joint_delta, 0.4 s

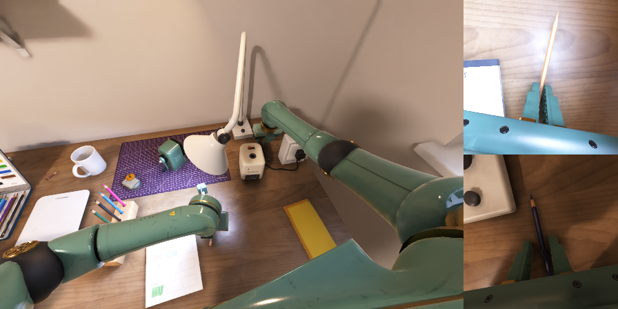R joints 53 25 -34 43 60 -80 36, 618 -374 22, 24 -4 -97, -17 -98 0, 26. L joints 57 7 -97 94 64 -94 100, 359 -50 16, 22 -9 -97, -39 -92 0, 6. Torso joints 345. Base. Head -22 50. Camera 135 -29 627, 59 -24 -77, -38 -93 0

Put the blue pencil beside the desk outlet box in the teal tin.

R499495498488493515492500 L500500500500500500500494
